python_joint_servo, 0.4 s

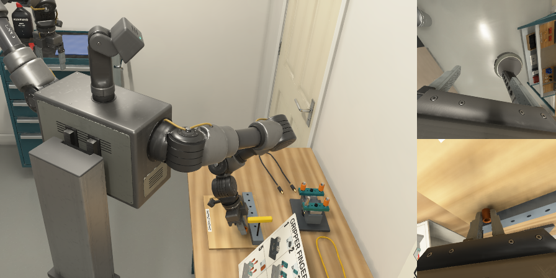R joints 81 26 -144 125 -73 -42 87, 330 -373 30, 14 -40 -91, 94 33 0, 18. L joints 1 137 -7 116 -60 38 124, 346 530 445, 0 0 -100, 0 -100 0, 110. Torso joints 926. Base. Camera -740 -729 1201, 74 37 -57, 48 -87 6
right.servo_j([1.412, 0.453, -2.509, 2.175, -1.269, -0.739, 1.520])
right.gripper.move(0.018)
left.servo_j([0.011, 2.387, -0.120, 2.030, -1.054, 0.671, 2.157])
left.gripper.move(0.110)
torso.move(0.926)
base.move(0.000, 0.000, 0.000)

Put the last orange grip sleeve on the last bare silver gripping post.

right.servo_j([1.487, 0.467, -2.498, 2.246, -1.306, -0.694, 1.549])
right.gripper.move(0.000)
left.servo_j([0.011, 2.388, -0.120, 2.031, -1.054, 0.671, 2.158])
